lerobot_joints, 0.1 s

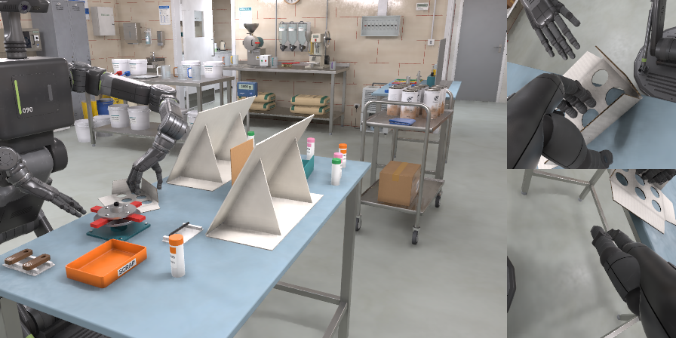R joints 36 64 -72 135 -142 53 -156, 272 -158 832, -6 -6 -100, 64 77 -9, 30, tips 55 104 74, 27 143 97, 4 154 102, -17 140 103, -40 124 84. L joints 75 28 -86 73 112 -78 -86, 458 89 887, 2 4 -100, 58 81 5, 60, tips 15 -9 125, 21 -84 126, 4 -84 125, -12 -84 122, -28 -87 110. Torso joints 332. Base. Camera 1470 -910 1380, -49 82 -30, 86 52 -1
{"right_j1.pos": 35.5, "right_j2.pos": 64.2, "right_j3.pos": -72.3, "right_j4.pos": 135.3, "right_j5.pos": -142.1, "right_j6.pos": 53.2, "right_j7.pos": -155.6, "right_grip.pos": 31, "right_thumb_x.pos": 55.2, "right_thumb_y.pos": 103.8, "right_thumb_z.pos": 74.0, "right_index_x.pos": 26.9, "right_index_y.pos": 143.1, "right_index_z.pos": 96.5, "right_middle_x.pos": 4.2, "right_middle_y.pos": 153.5, "right_middle_z.pos": 102.0, "right_ring_x.pos": -17.0, "right_ring_y.pos": 140.4, "right_ring_z.pos": 103.0, "right_little_x.pos": -40.3, "right_little_y.pos": 124.3, "right_little_z.pos": 83.8, "left_j1.pos": 75.0, "left_j2.pos": 27.6, "left_j3.pos": -86.4, "left_j4.pos": 72.8, "left_j5.pos": 112.2, "left_j6.pos": -78.3, "left_j7.pos": -85.8, "left_grip.pos": 62, "left_thumb_x.pos": 14.9, "left_thumb_y.pos": -9.5, "left_thumb_z.pos": 124.7, "left_index_x.pos": 21.3, "left_index_y.pos": -84.5, "left_index_z.pos": 125.8, "left_middle_x.pos": 3.9, "left_middle_y.pos": -84.1, "left_middle_z.pos": 125.3, "left_ring_x.pos": -12.1, "left_ring_y.pos": -84.2, "left_ring_z.pos": 121.5, "left_little_x.pos": -27.6, "left_little_y.pos": -86.7, "left_little_z.pos": 109.5, "t1.pos": 332.5, "forward.pos": 0.0, "left.pos": 0.0, "turn_left.pos": 0.0}

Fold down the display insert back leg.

{"right_j1.pos": 35.5, "right_j2.pos": 64.2, "right_j3.pos": -72.3, "right_j4.pos": 135.2, "right_j5.pos": -142.1, "right_j6.pos": 53.2, "right_j7.pos": -155.6, "right_grip.pos": 31, "right_thumb_x.pos": 55.2, "right_thumb_y.pos": 103.8, "right_thumb_z.pos": 73.9, "right_index_x.pos": 26.9, "right_index_y.pos": 143.2, "right_index_z.pos": 96.4, "right_middle_x.pos": 4.1, "right_middle_y.pos": 153.5, "right_middle_z.pos": 102.0, "right_ring_x.pos": -17.2, "right_ring_y.pos": 145.0, "right_ring_z.pos": 97.3, "right_little_x.pos": -40.7, "right_little_y.pos": 124.7, "right_little_z.pos": 83.8, "left_j1.pos": 75.8, "left_j2.pos": 30.4, "left_j3.pos": -87.7, "left_j4.pos": 79.5, "left_j5.pos": 109.3, "left_j6.pos": -74.3, "left_j7.pos": -78.1, "left_grip.pos": 62, "left_thumb_x.pos": 14.6, "left_thumb_y.pos": -9.9, "left_thumb_z.pos": 124.4, "left_index_x.pos": 21.4, "left_index_y.pos": -84.6, "left_index_z.pos": 125.8, "left_middle_x.pos": 3.6, "left_middle_y.pos": -83.8, "left_middle_z.pos": 125.1, "left_ring_x.pos": -12.0, "left_ring_y.pos": -84.8, "left_ring_z.pos": 121.5, "left_little_x.pos": -27.5, "left_little_y.pos": -86.7, "left_little_z.pos": 109.5, "t1.pos": 332.7, "forward.pos": 0.0, "left.pos": 0.1, "turn_left.pos": 0.0}
